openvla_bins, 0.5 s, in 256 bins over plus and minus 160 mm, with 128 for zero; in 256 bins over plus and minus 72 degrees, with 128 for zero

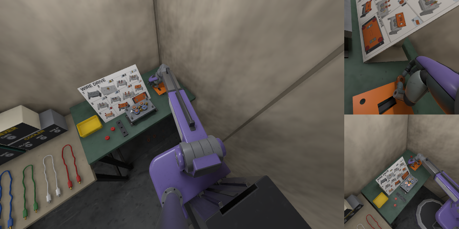R -171 -258 1065, 0 50 87, -98 -19 10, 2, tips 18 31 105, 18 63 104, 7 32 71, -8 28 65, -17 31 57. Base. Camera 827, 0 -50 -86

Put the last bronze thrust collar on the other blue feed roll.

128 129 127 128 128 128 0 128 128 128 128 128 128 128 128 128 128 128 128 128 128 128 49 135 128
